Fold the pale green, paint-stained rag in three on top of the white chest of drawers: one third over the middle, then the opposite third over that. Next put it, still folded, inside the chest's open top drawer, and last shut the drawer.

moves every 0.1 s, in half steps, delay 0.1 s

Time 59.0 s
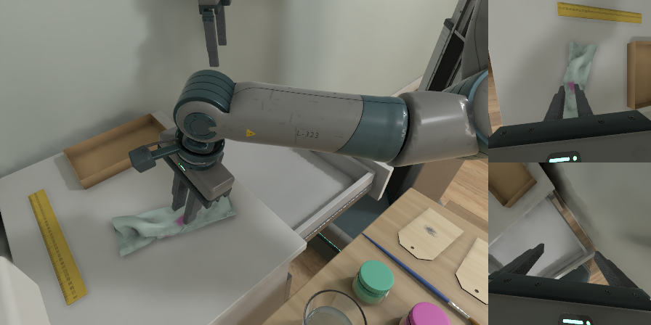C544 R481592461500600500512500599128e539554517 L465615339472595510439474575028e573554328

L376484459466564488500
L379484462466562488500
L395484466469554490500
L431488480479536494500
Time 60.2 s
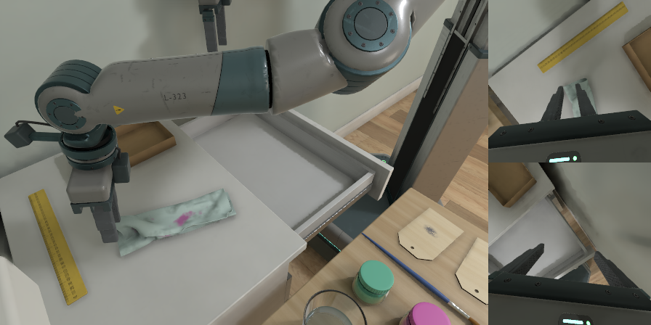C544 R481592462500600500512500599128e539554517 L438613330482598496480500598031e534538344

hold
hold
hold
L504494501
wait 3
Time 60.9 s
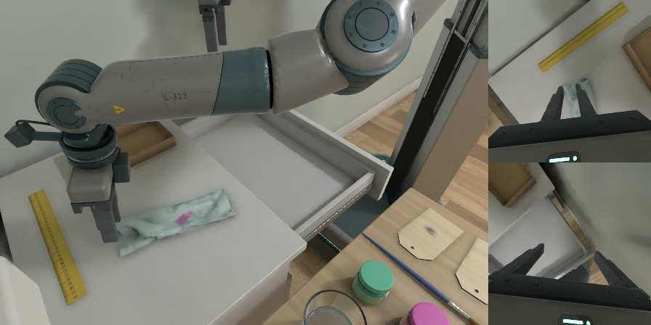C544 R481592462500600500512500599128e539554517 L438613330482598496480500598031e534538344

L504518501502500500500
L506542501504500501500
L506558503506500501500
L505558507
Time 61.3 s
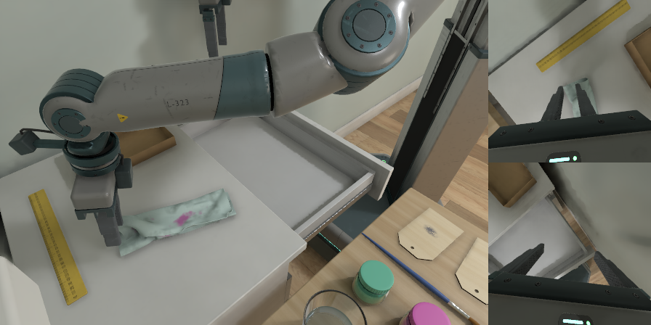C544 R481592462500600500512500599128e539554517 L438617330482598498480499598031e534538345

L502544516
L501528522
L499520522
L500518518500500500492
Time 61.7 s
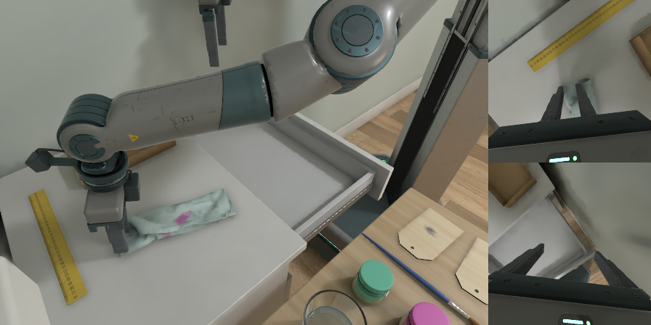C544 R481592462500600500512500599128e539554517 L438624332482598499480497598031e533541348

L500512514
L502504514500500502490
L502504516500502500490
L502504514500500500494
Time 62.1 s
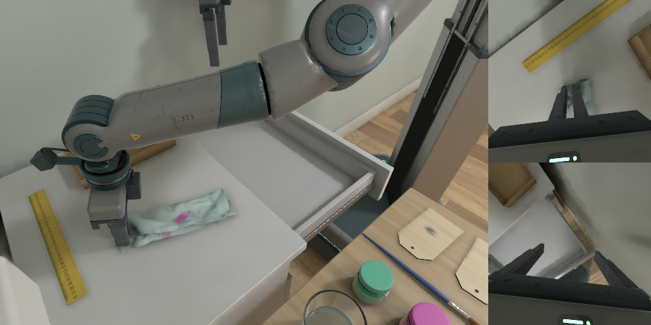C544 R481592462500600500512500599128e539554517 L437626334482598499480497598013e532541350

L502504514
L502504514500500500504
L504504514502500500495
hold
